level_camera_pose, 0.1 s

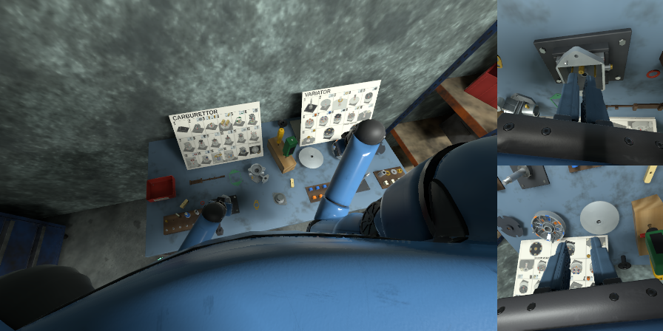R 365 643 394, 14 94 30, -96 20 -17, 30. L -111 873 247, 6 91 40, -99 0 14, 10. Base. Camera 931, 0 89 46, 100 0 0
R591661348514594530404520483030 L472718312506591540401500514010 B500500500

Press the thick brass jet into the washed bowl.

L469714311505592538401499517019
